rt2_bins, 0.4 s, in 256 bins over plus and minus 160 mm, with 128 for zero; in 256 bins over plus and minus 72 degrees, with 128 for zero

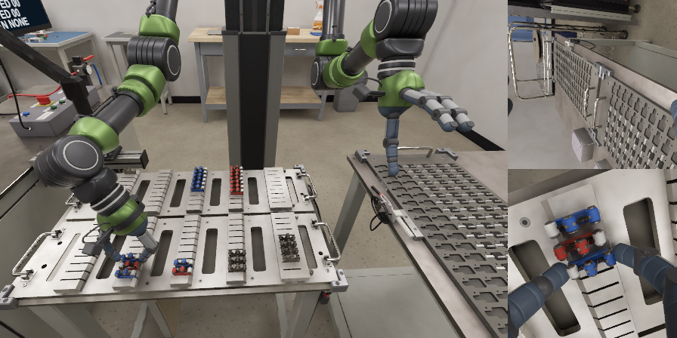R 665 -308 45, 0 -14 -99, -23 -96 14, 59, tips 0 -27 145, 12 25 150, -12 74 147. L 671 221 303, 88 0 -47, -47 0 -88, 126, tips 0 75 145, 12 -74 147, -12 -74 147. Base. Camera 987 -71 512, -79 6 -61, 6 100 2

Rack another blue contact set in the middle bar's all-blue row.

0 124 130 155 128 128 128 165 128 128 128 128 128 128 128 128 128 128 128 128 128 128 128 0 128 128 128 128 128 128 128 128 128 128 128 128
